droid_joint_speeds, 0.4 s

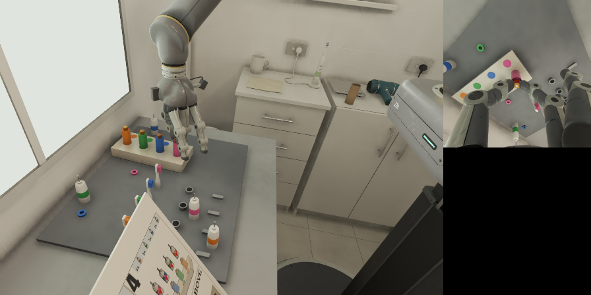R joints 28 56 19 89 -34 49 -151, 631 -139 114, -5 5 -100, -74 67 7, 9, tips 0 -18 176, 30 94 176, 0 14 178, -30 95 176. Torso joints 904. Base. Camera 429 451 523, 9 -81 -58, -98 -18 10

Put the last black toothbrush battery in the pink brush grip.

[0.00, 0.00, 0.00, 0.00, 0.00, 0.00, 0.00, 0.89, 0.000, -0.023, 0.005, 0.000, 0.000, 0.000, 0.000, 0.031, 0.008, 0.000, 0.000, 0.000, 0.000, 0.000, 0.000, 0.000]
